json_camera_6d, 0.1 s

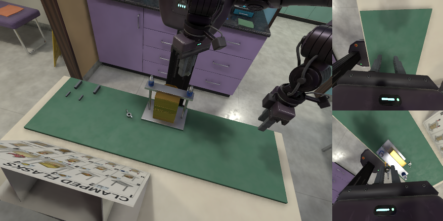R 60 -128 556, -13 62 78, -79 41 -45, 18. L 328 42 590, -12 62 78, -34 71 -62, 34. Base. Camera 1466, 12 -62 -77
{"right": {"position": [0.060, -0.128, 0.556], "rotation": [0.594, 0.674, -0.439, -0.795, 0.406, -0.451], "gripper": 0.018}, "left": {"position": [0.328, 0.042, 0.590], "rotation": [0.931, 0.342, -0.125, -0.343, 0.709, -0.616], "gripper": 0.034}, "base": [0.000, 0.000, 0.000]}

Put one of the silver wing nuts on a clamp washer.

{"right": {"position": [0.093, -0.109, 0.560], "rotation": [0.634, 0.648, -0.422, -0.764, 0.440, -0.472], "gripper": 0.007}, "left": {"position": [0.327, 0.042, 0.589], "rotation": [0.930, 0.344, -0.129, -0.346, 0.706, -0.618], "gripper": 0.034}, "base": [0.000, 0.000, 0.000]}
